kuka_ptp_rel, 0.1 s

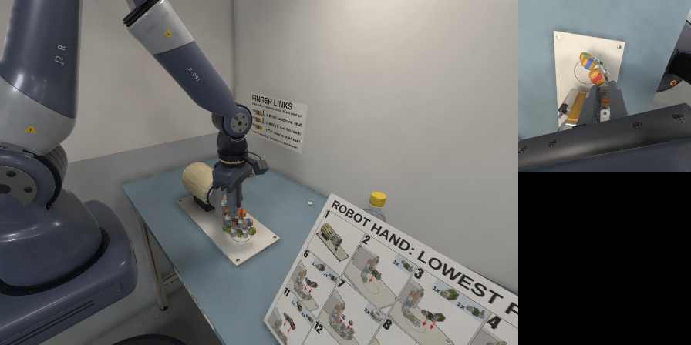R joints 11 33 109 0 38 55, 411 -66 149, 1 0 -100, -91 -42 -1, 14. Torso joints 577. Base. Camera 121 -472 500, 60 66 -46, 75 -66 3

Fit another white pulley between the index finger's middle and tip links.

PTP_REL {A1 0.16, A2 0.03, A3 -0.05, A4 0.00, A5 0.03, A6 -0.16}
GRIP(26.5)
